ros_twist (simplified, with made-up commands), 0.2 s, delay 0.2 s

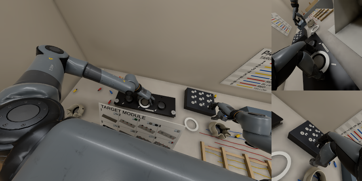R 451 -399 106, 0 1 -100, 100 2 0, 52, tips 17 12 124, 27 81 124, 6 81 125, -13 40 67. L 425 45 58, 0 -2 -100, -6 100 -2, 88, tips 16 3 124, 28 -100 125, 6 -102 125, -14 -43 56. Base. Head 17 57. Camera 117 20 682, 52 16 -84, 29 -96 0

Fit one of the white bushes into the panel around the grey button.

right_twist: {linear: {x: 0.000, y: 0.000, z: 0.000}, angular: {x: 0.00, y: 0.00, z: 0.00}}
right_gripper: {position: 0.052}
right_thumb: {thumb_x: 0.000, thumb_y: 0.000, thumb_z: 0.000}
right_index: {index_x: 0.000, index_y: 0.000, index_z: 0.000}
right_middle: {middle_x: 0.000, middle_y: 0.000, middle_z: 0.000}
right_ring: {ring_x: 0.000, ring_y: 0.000, ring_z: 0.000}
left_twist: {linear: {x: -0.002, y: -0.001, z: -0.010}, angular: {x: 0.00, y: 0.00, z: 0.00}}
left_gripper: {position: 0.068}
left_thumb: {thumb_x: 0.000, thumb_y: 0.000, thumb_z: 0.000}
left_index: {index_x: 0.000, index_y: 0.000, index_z: 0.000}
left_middle: {middle_x: 0.000, middle_y: 0.000, middle_z: 0.000}
left_ring: {ring_x: 0.000, ring_y: 0.000, ring_z: 0.000}
cmd_vel: {linear: {x: 0.000, y: 0.000}, angular: {z: 0.00}}
head: {pan: 0.00, tilt: 0.00}
